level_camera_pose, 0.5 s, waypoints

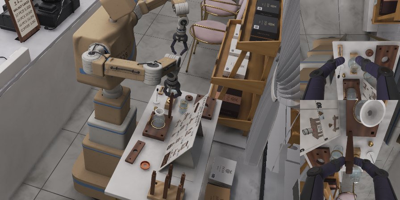R 195 1280 1497, 9 96 25, -95 1 32, 11, tips 0 -15 144, 0 12 144. L 246 1203 1837, 0 100 0, 96 0 -27, 21, tips 0 19 146, 0 -19 147. Base. Camera 1483, 3 66 75, 100 -5 0
R549820624509596525405501532011t500500500i500500500 L562801709500600500596500473021t500500500i500500500 B500500500

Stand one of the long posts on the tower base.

R549823624509596525405501532000t500527485i500462475 Li500501500
